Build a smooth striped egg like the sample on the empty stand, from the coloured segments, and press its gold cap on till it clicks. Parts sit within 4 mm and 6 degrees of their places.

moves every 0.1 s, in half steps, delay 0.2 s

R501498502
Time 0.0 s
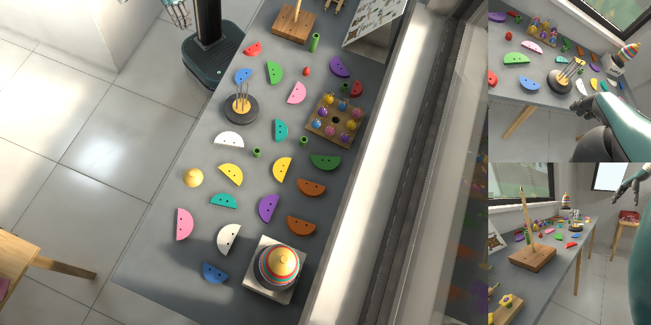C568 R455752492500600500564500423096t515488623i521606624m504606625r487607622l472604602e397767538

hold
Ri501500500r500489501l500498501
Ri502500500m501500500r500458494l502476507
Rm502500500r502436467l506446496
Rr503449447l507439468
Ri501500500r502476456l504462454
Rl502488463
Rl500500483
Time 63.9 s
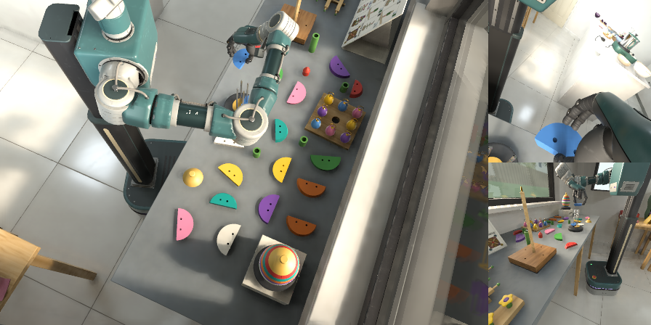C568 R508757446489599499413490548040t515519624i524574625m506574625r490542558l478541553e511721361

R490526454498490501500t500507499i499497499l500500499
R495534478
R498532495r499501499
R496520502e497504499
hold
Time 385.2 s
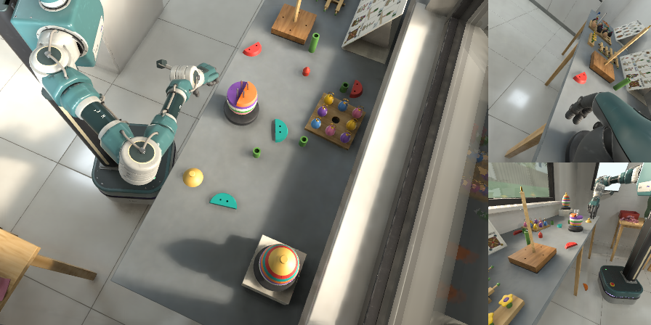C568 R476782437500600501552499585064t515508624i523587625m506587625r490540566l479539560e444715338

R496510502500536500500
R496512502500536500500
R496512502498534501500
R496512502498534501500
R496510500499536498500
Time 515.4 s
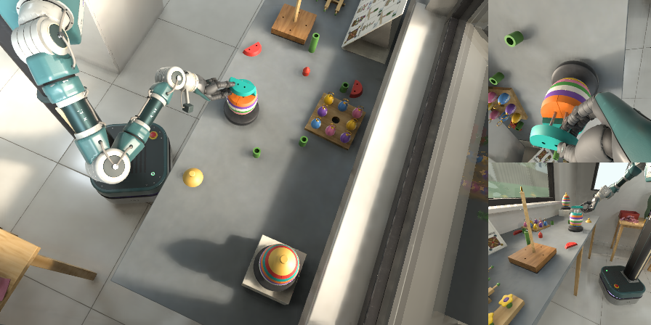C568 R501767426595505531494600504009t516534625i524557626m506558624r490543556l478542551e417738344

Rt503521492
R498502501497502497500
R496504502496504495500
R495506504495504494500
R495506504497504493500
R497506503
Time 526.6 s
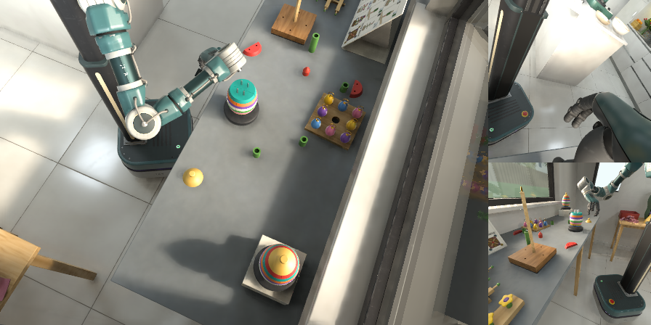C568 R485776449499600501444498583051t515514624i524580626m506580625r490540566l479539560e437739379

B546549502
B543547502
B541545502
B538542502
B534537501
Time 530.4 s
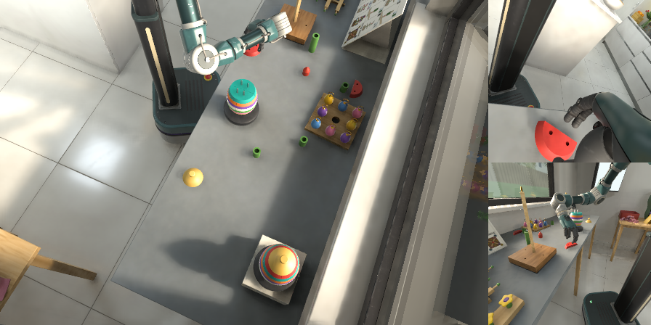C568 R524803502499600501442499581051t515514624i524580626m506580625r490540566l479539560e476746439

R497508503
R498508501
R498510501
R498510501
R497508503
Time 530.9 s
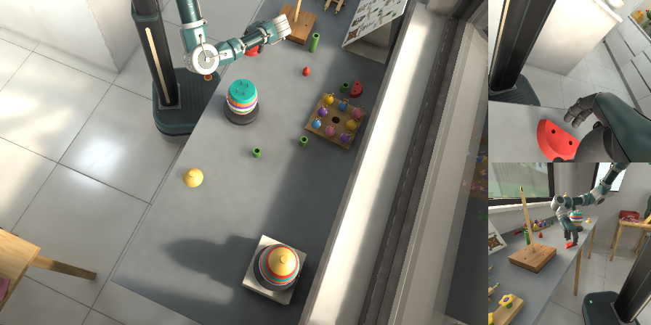C568 R524805502499600501442499581051t515514624i524580626m506580625r490540566l479539560e476746440

R497508503
R499508503
R498508501
R498506501
hold
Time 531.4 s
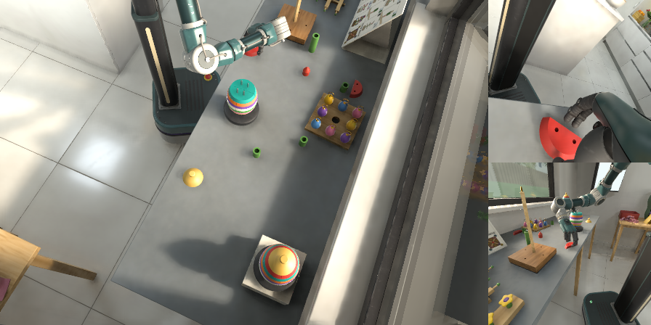C568 R524808502499600501442499581051t515514624i524580626m506580625r490540566l479539560e476747441

R498502501
hold
hold
hold
R497500503t500506500i500494500m500495500
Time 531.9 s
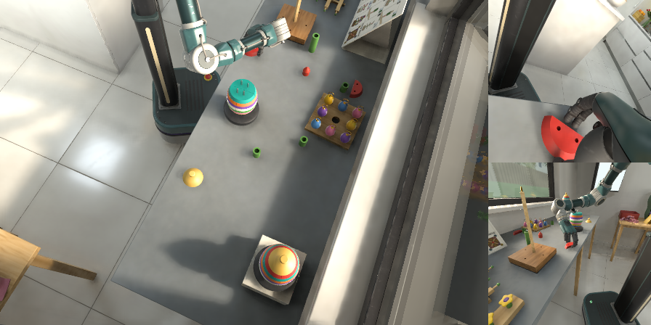C568 R524809502499600501442499581051t515514624i524580626m506580625r490540566l479539560e475747441

Ri500489500m500490500
Ri500495500m500495500
R498500501t500504500i500494500m500495500
Rm500497500
Rt500503500
Rm500499499r500500499l500500499
Rt501505499i499498499r500500497l500500498
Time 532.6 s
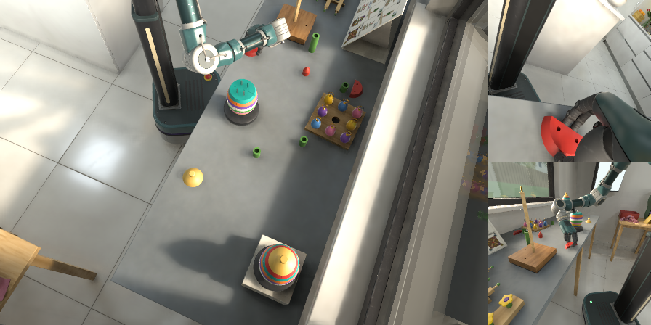C568 R524809502499600501442499581036t515520624i524570626m506571625r490540566l479539560e475748441

Rt501506499i499496499m500497499l500500497
Rr500500497
R499500503r500500497l500500498
hold
Rr500501498l500501498
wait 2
R498498501500504500500
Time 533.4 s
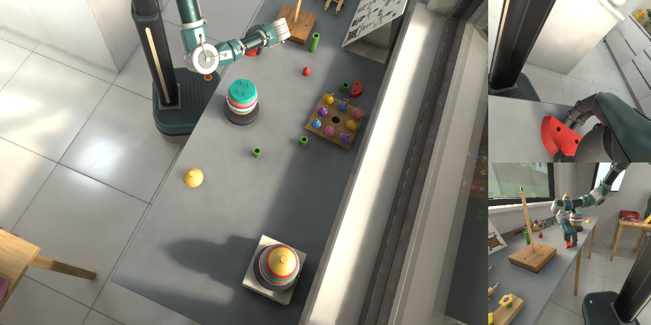C568 R524810502499600501442499581035t515520624i523570626m506570625r490541560l479540555e476748442

R496498500500508500500
R493498499500514500500
R490500498500518500500
R490500498500522500500
R488500499500526500500
R488500497500526500500
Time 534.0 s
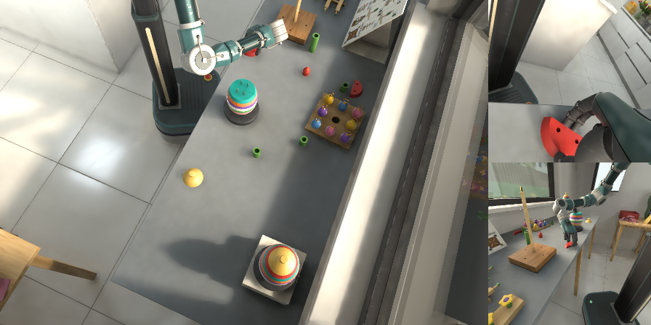C568 R523809502499600501450499586034t515520624i523570626m506570625r490541560l479540555e472747440

R488500497502526499500
R488500499502528499500e459496492
R488498499500528500500e460498494
R488500499500526500500
R488502499500526500500
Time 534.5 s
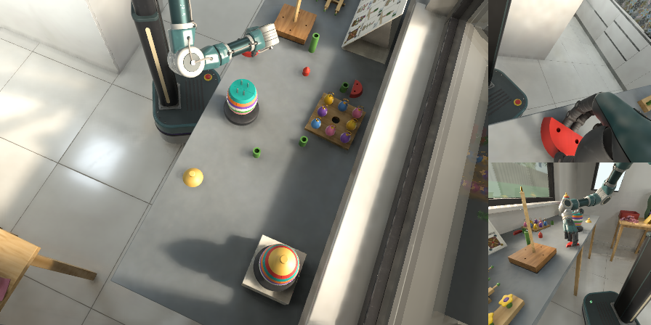C568 R521809501500600502473498596034t515521624i523570626m506570625r490541560l479540555e463746437

R488502499500528500500
R488500499499528498500
R487500500499526498500
R487500501500526500500
R487500501500528500500
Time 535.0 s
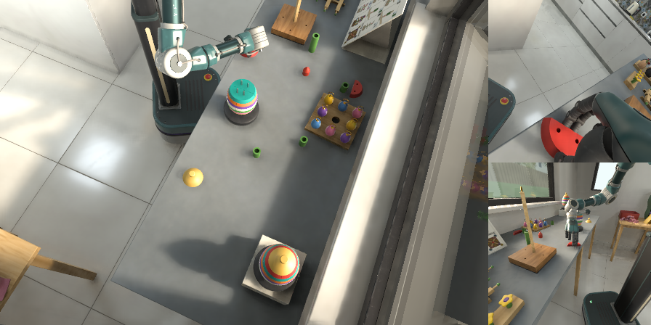C568 R518809500500600502501498600034t515521624i523569626m506570625r490541560l479540555e452744435

R489500501500528500500
R489500501500528500500
R489500501500526500500
R488500503500526500500
R490502502500528500500
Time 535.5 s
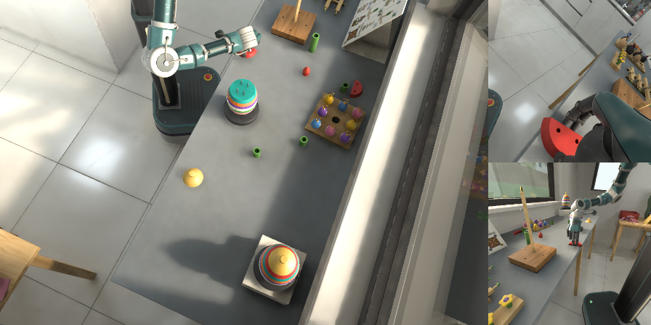C568 R515809499500600502524498597034t515521624i523569626m506570625r490541560l479540555e443743436

R490500502500528500500
R489500501499526498500e453506526
R488500503499526498500
R490500502500528500500
R490500502500528500500
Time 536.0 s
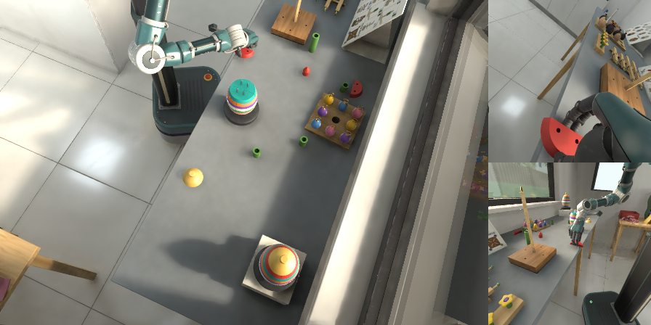C568 R513809499501600502548498588034t515521624i523569626m506570625r490541560l479540555e432744441

R490502502500526500500
R491500504498526501500
R491500504498526501500
R493500503500524500500
R495500502500520500500
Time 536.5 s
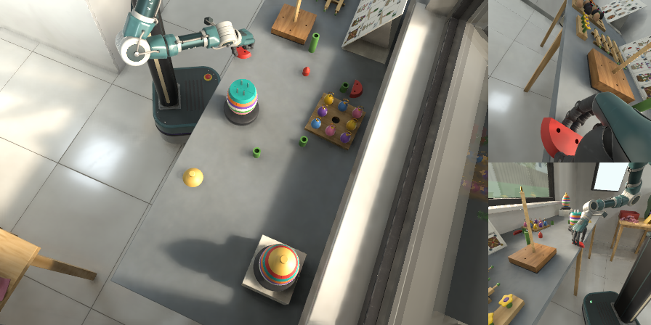C568 R510809500501600501569498572034t515521624i523569626m506570625r490541560l479540555e420746451

R496502502499514498500
R496502502499510498500
hold
R499500503
hold
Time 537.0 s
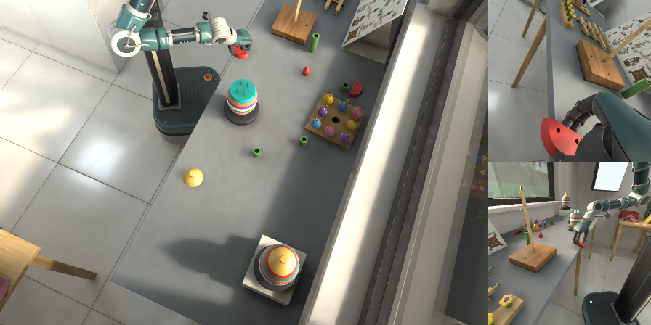C568 R508809500502600501580498560034t515521624i523569626m506570625r490541560l479540555e413747460

hold
hold
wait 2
R502502504
hold
Rt500505500i501498500m500498500r500500499
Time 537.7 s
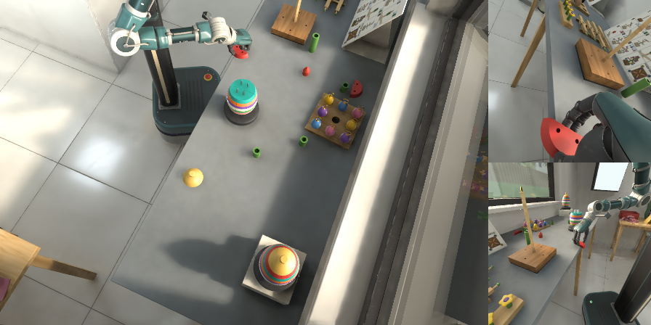C568 R508809500502600501580498559034t515521624i523569625m506570625r490541560l479540555e413747460

hold
hold
Rt500502500i500499500m500499500
Rt500500499i499500500m500500499r500500501
Rt500499500i499501500m500501500
Rt500498500i499502500m500502500
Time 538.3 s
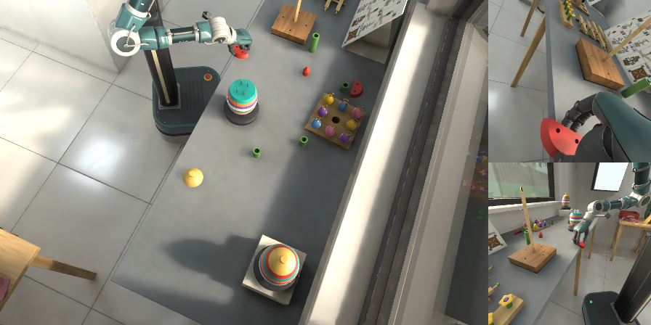C568 R508809500502600501580498559035t515521624i524570626m506571626r490541560l479540554e413747461

Rt500498500i500503500m500502500
Rt500497500i500503500m500503500
Rt500493500i500509500m500508500r500500502l500500502
Rt501495500r500499503l500499503
Rl500499504
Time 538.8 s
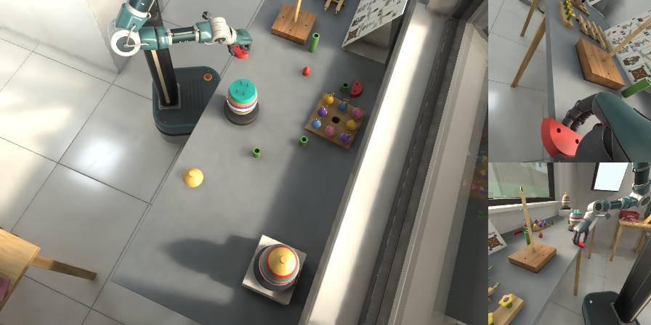C568 R508809500502600501580498559040t514518624i524573626m506573625r490541560l479540555e413747461

Rr500499503
Rr500500503l500500502
hold
hold
hold
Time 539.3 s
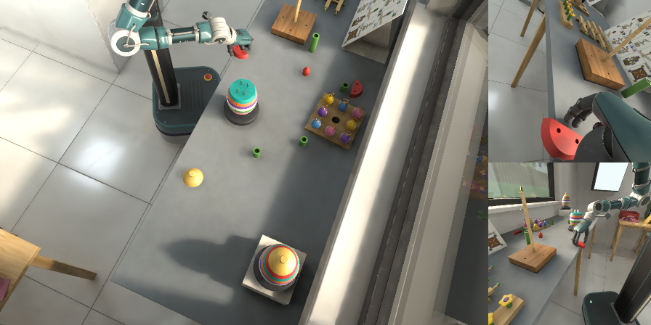C568 R508809500502600501580498559053t515513624i523580626m506580625r490540566l479539559e413747461

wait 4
R501486502
R501470502
R501456502
R503442501e498494495
R512428497501504502500
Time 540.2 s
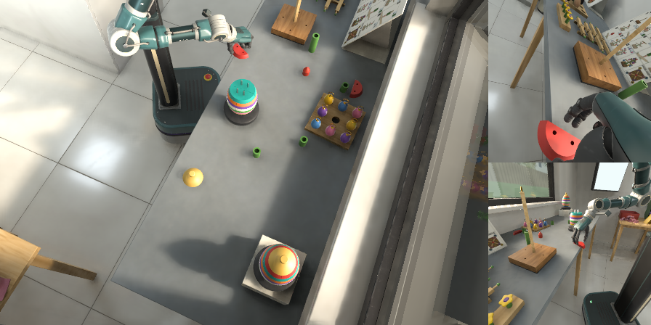C568 R508805500502600501580498559053t515513624i523580626m506580625r490540566l479539559e413746460

R524422491501508502500
R551440481500516500500
R573464473500524500500
R587480469498526501500
R589486468498526501500e579546519
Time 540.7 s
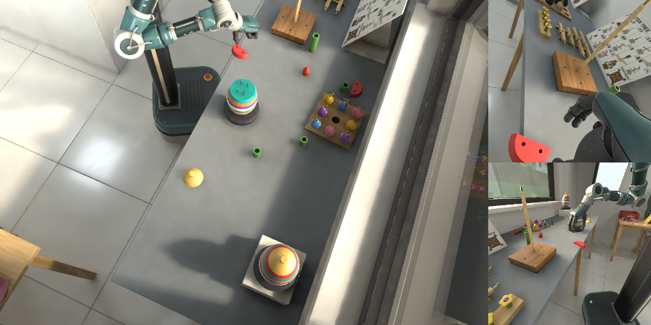C568 R516788497502600501586498552053t515513624i523580626m506580625r490540566l479539559e417748459

R588488466500528500500
R585488465500528500500
R585488465499528498500
R585488465499526498500
R585490465500526500500
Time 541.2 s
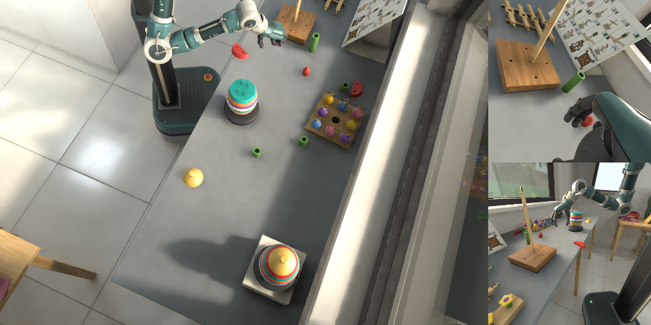C568 R541784487501600501596499528053t515513624i523580626m506580625r490540566l479539559e438760463

R585492465498526501500
R584494468497524499500
R584496473499522498500
R584498473499522498500
R586498472499522498500
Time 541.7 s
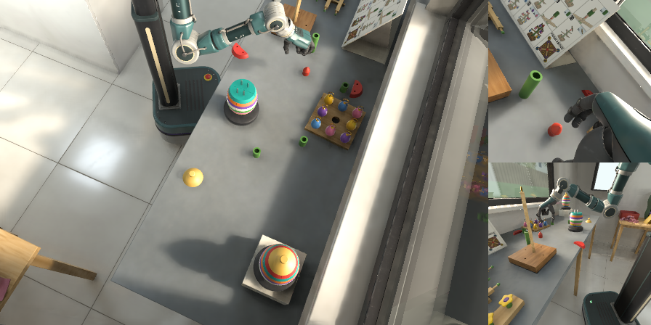C568 R565782477501600500600499505053t515513624i523580626m506580625r490540566l479539559e462764466

R586500472499520498500
R586504472499518498500
R586506472499518498500
R587506474499518498500
R587508474497518499500
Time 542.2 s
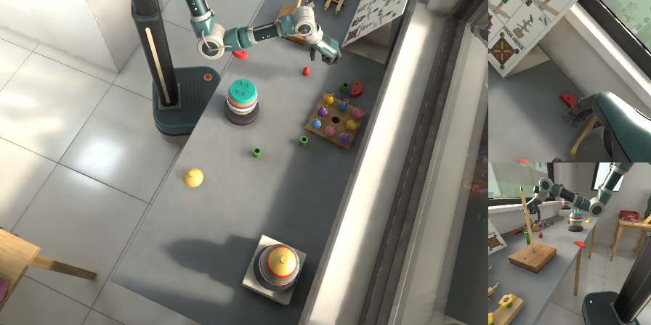C568 R591783468501600501599499484053t515513624i523580626m506580625r490540566l479539559e488760470

R587508474497516499500
R587506474499516498500
R584504473499516498500
R573504478498516496500
R560504482498512496500
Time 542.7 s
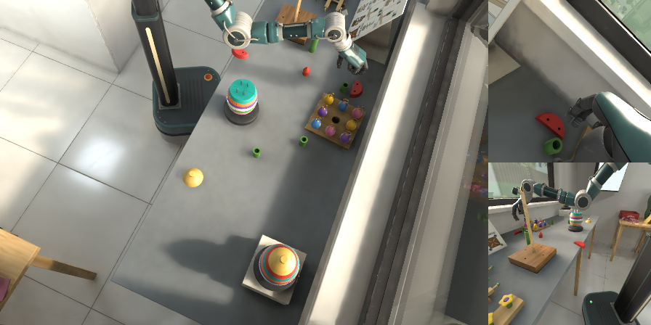C568 R616786460500600500595500468053t515513624i523580626m506580625r490540566l479539559e510748474

R544502486499508498500
R531500490499506498500
R514500496499504498500
hold
hold
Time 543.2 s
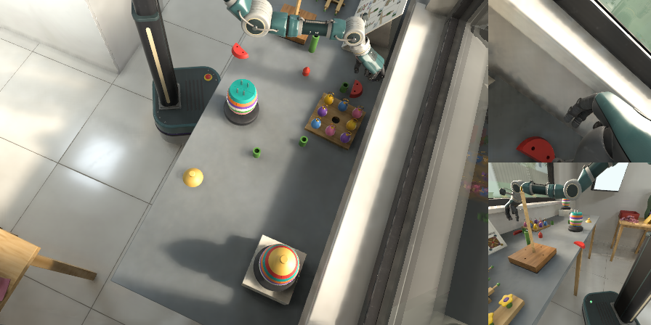C568 R627787456501600500592499461053t515513624i523580626m506580625r490540566l479539559e521739476

hold
hold
R496498502
R494496501
hold
hold
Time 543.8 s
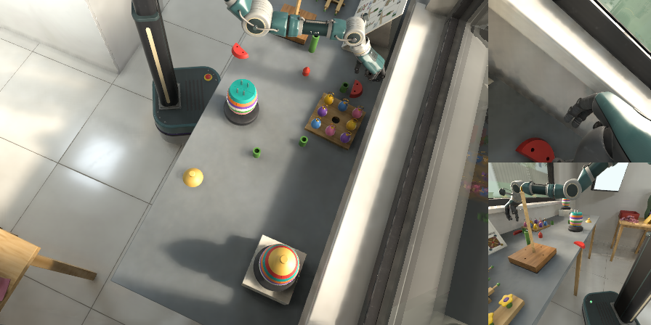C568 R627787456501600500592499461053t515513624i523580626m506580625r490540566l479539559e521738476

hold
hold
R499508503e505506502
R497524503e505524502
R496540502e505536502
R498546501e504538500
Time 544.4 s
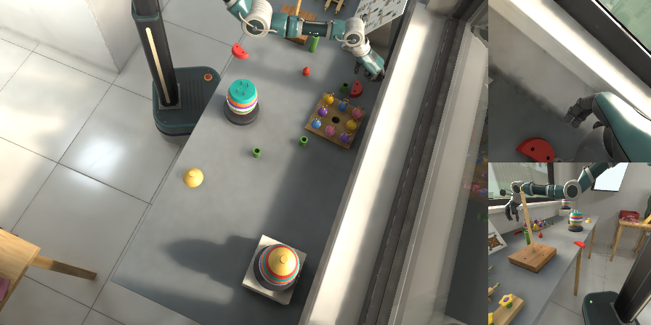C568 R627788456501600500592499461053t515513624i523580626m506580625r490540566l479539559e521739476

R496542502e504538500
R496532502e504536498
R496516502e504520498
hold
hold
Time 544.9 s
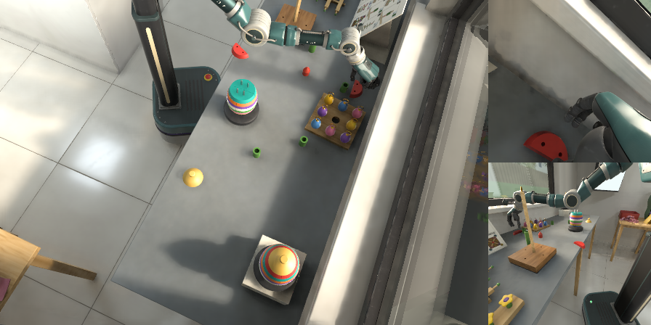C568 R627799456501600500592499461053t515513624i523580626m506580625r490540566l479539559e521751477

hold
hold
Rt500501500i500499499
R497502503t500506500i500497499m500497499r500500499l500500499
R498506505t500503500m500498500r500499500l500500501
R498508505t500504500m500498500r500500499l500500499
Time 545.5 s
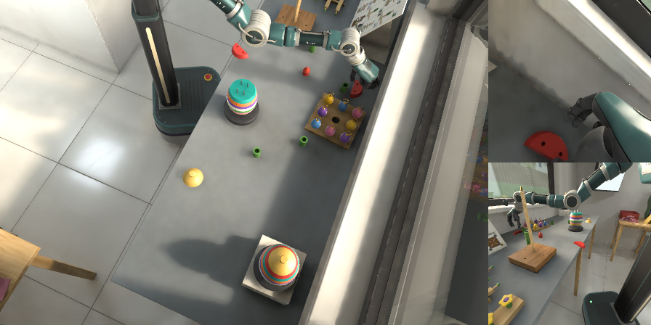C568 R627799456501600500592499461052t515513624i523580625m506580625r490540566l479539559e521752476

R498508505497498499500t500499500r500500501l500500501
R498508505
R497508503t500499500
R497508503
R497508503
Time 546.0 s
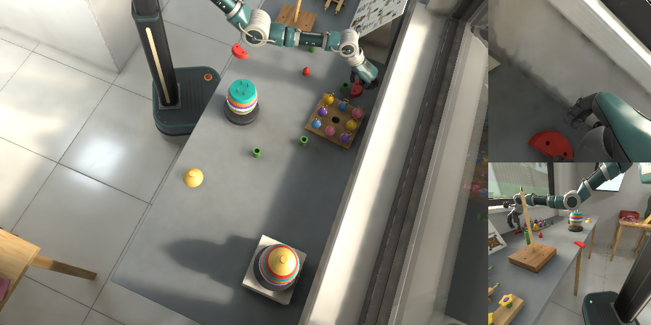C568 R627802457502600499592498462047t515516624i523578625m506578625r490540566l479539560e521752477

R496508502
R496508502
R496508502
R496508502
R496508502
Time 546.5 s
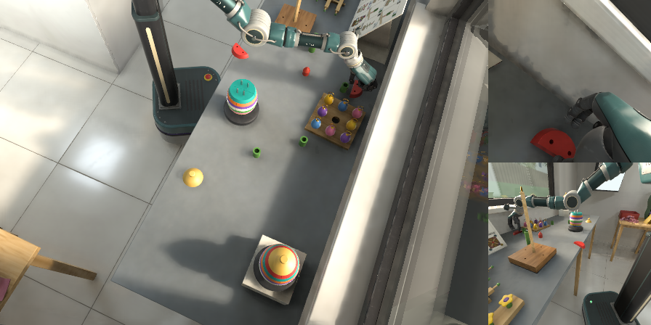C568 R627805457502600499592498462047t515516624i523578625m506578625r490540566l479539560e521752477

R497508503
R499508503
R498508501
R496508502
R496504502
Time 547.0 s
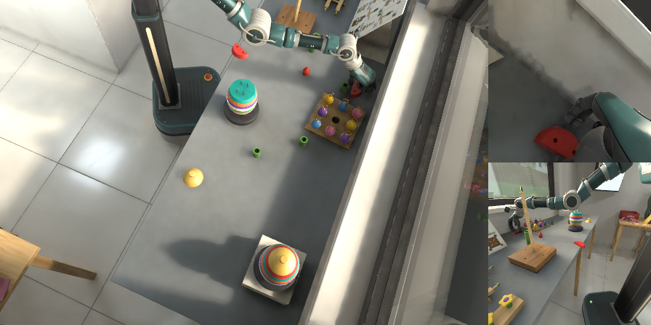C568 R627808457502600499592498462047t515516624i523578625m506578625r490540566l479539560e521752478

R496502502
R496500502
R496500502
hold
hold
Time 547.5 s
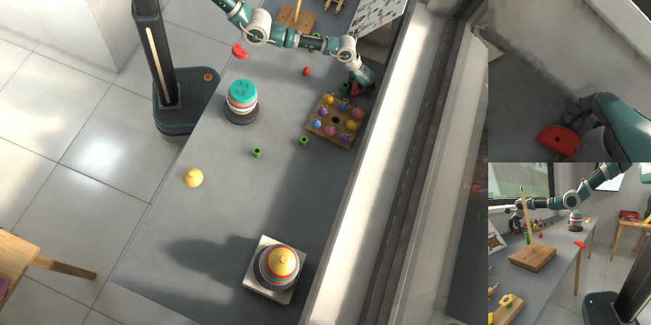C568 R627810457502600499592498462047t515516624i523578625m506578625r490540566l479539560e522751478

R500498500t500501500m500499500
R501498497t500505500i500496500m500495500
R500496496
R498498496t500504500i500496500m500495500
R498498496t500504500i500496500m500495500
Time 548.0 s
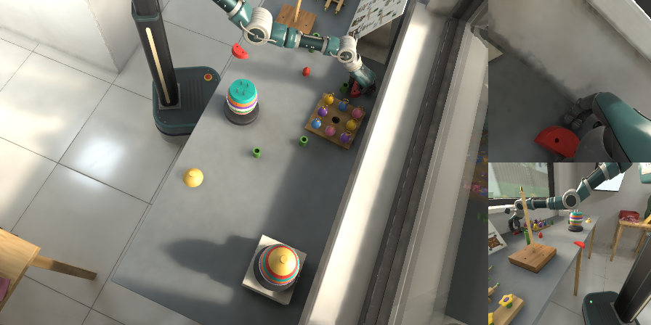C568 R628810456502600499592498462042t515518624i523576625m506575625r490540566l479539560e522750478

Ri500496500
R496496500t500499500m501500500
Rt500502499i500501500m500499499r500500499
Rt500505499i500501500m500497499r500500497l500500498
Ri500499500
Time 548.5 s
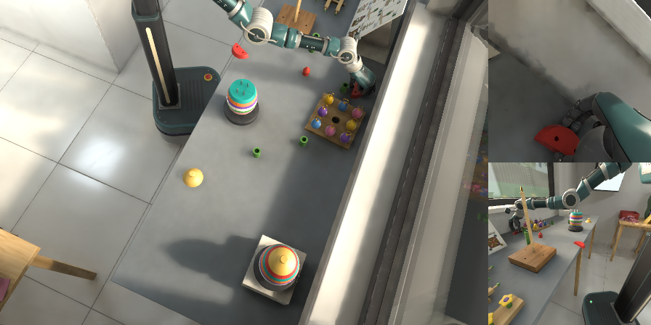C568 R628810455502600499592498462037t515520625i523571625m506572626r490540566l479539560e523750477

Ri500499500r500500497l501500497
Rr500500497
Rt500505500i500499500l500500498
Rr500501498l500500498
Rr500501498l500501498
hold
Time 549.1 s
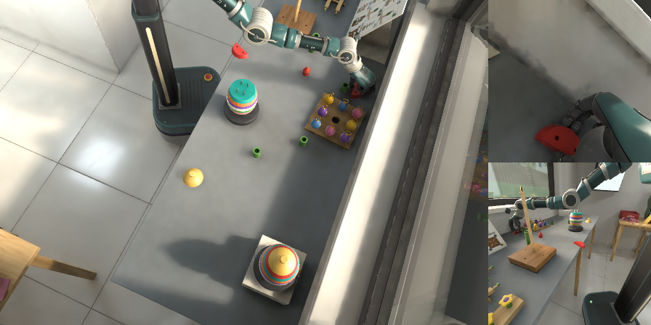C568 R628810455502600499592498462035t516521624i524571625m506571625r490540562l479539556e523750477

hold
R498498505500496500500
R501498511500492500500
R502498514500488500500
R504498518500484500500
R504498523500478500500
